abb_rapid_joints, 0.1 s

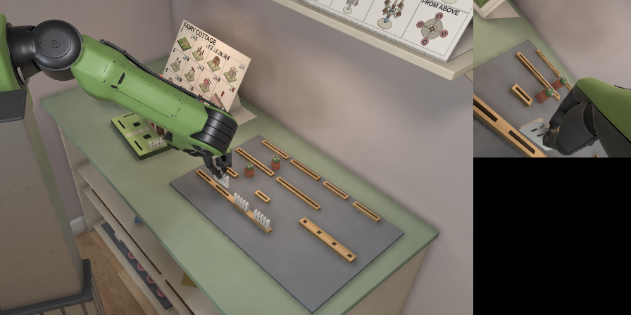R joints -42 54 106 -72 95, 202 -523 911, -21 -16 -96, 43 -90 5, 0, tips 15 40 124, 16 56 125, 7 45 63, -10 42 56. Torso joints 890. Base. Camera -821 -268 1859, 73 -22 -64, -28 -96 1
MoveAbsJ [-42.2,53.9,106.0,-71.7,94.7], vmax, fine, tool0;
g_MoveTo 0.0;
Set_thumb [14.6,39.8,124.0];
Set_index [16.1,55.7,125.4];
Set_middle [6.8,45.2,63.5];
Set_ring [-9.9,42.3,56.3];
Set_torso [889.9];
Set_base [0.0,0.0,0.0];

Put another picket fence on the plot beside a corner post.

MoveAbsJ [-42.8,54.6,106.9,-72.5,95.5], vmax, fine, tool0;
g_MoveTo 0.6;
Set_thumb [15.8,51.9,119.1];
Set_index [18.1,43.7,121.1];
Set_middle [6.8,45.1,63.3];
Set_ring [-9.9,42.4,56.2];
